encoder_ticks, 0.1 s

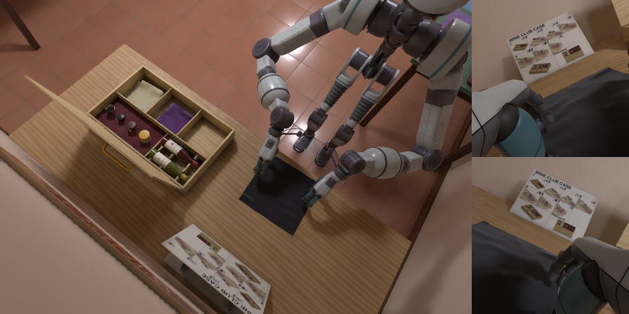R joints 49 40 -40 110 15 -60 53, 750 -153 851, 26 17 -95, 97 -1 26, 58, tips 21 19 153, 30 98 155, 5 98 155. L joints 48 31 -39 111 11 -64 49, 742 86 851, 25 -18 -95, -97 2 -26, 59, tips 21 -19 154, 30 -98 155, 5 -98 155. Torso joints 482. Base. Camera 1333 -40 2197, -37 -17 -91, -58 81 8
2609,2498,1590,3304,2224,1365,2651,58,21,19,153,30,98,155,5,98,155,2589,2403,1608,3308,2177,1319,2609,59,21,-19,154,30,-98,155,5,-98,155,482,0,0,2048

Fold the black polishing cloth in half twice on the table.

2604,2498,1590,3308,2217,1366,2655,62,22,15,153,30,97,155,5,97,155,2584,2404,1608,3311,2171,1322,2611,62,22,-16,153,30,-97,155,5,-98,155,482,0,0,2048
